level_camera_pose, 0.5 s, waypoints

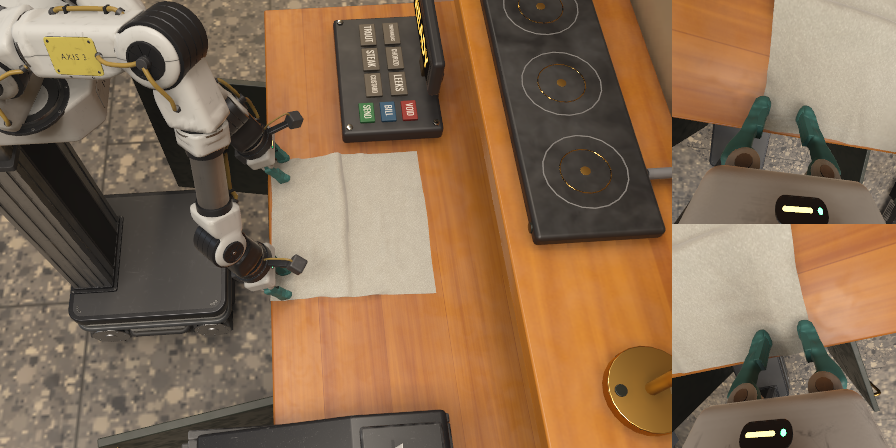R -97 1096 435, 43 90 2, 5 0 -100, 30. L -107 1096 672, 43 90 2, 5 0 -100, 30. Camera 2013, 0 89 45, 100 0 0
R476774359543590502505500400030 L473774418543590502505500400030

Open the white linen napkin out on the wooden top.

R473771359542591502505500400030 L471771418542591502505500400030
